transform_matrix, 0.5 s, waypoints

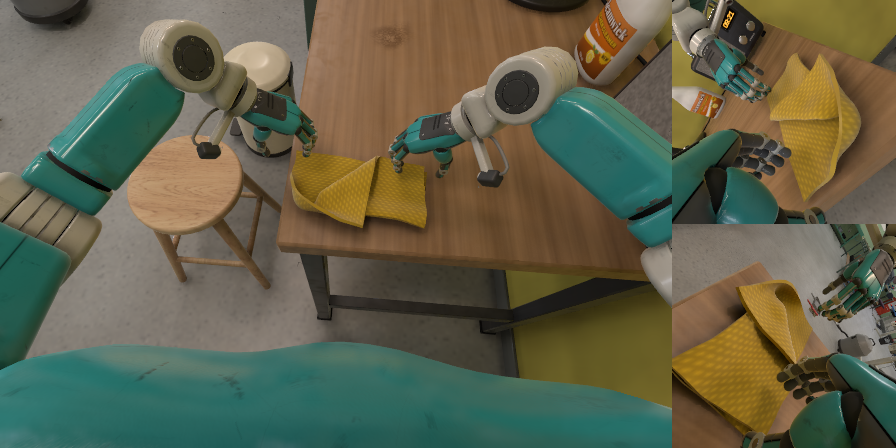R 365 -84 45, 0 -10 -100, 18 98 -9, 42, tips 10 5 82, 14 57 83, 3 57 82, -8 57 80, -18 57 73. L 373 94 55, 5 3 -100, -15 99 2, 42, tips 10 -5 82, 14 -57 83, 3 -57 83, -8 -57 80, -18 -58 72. Camera 109 5 414, 41 3 -91, 8 -100 0
right matrix: -0.983 0.184 0.004 0.365 0.183 0.978 -0.096 -0.084 -0.021 -0.094 -0.995 0.045; gripper: 0.042; thumb: 0.010 0.005 0.082; index: 0.014 0.057 0.083; middle: 0.003 0.057 0.082; ring: -0.008 0.057 0.080; little: -0.018 0.057 0.073
left matrix: -0.988 -0.146 0.045 0.373 -0.145 0.989 0.026 0.094 -0.049 0.019 -0.999 0.055; gripper: 0.042; thumb: 0.010 -0.005 0.082; index: 0.014 -0.057 0.083; middle: 0.003 -0.057 0.083; ring: -0.008 -0.057 0.080; little: -0.018 -0.058 0.072

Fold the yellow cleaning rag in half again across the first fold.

right matrix: -0.983 0.182 0.002 0.365 0.181 0.979 -0.096 -0.083 -0.020 -0.094 -0.995 0.017; little: -0.019 0.059 0.072
left matrix: -0.995 -0.098 0.018 0.376 -0.096 0.990 0.106 0.070 -0.028 0.104 -0.994 0.013; thumb: 0.010 -0.004 0.082; middle: 0.002 -0.057 0.083; little: -0.018 -0.059 0.072
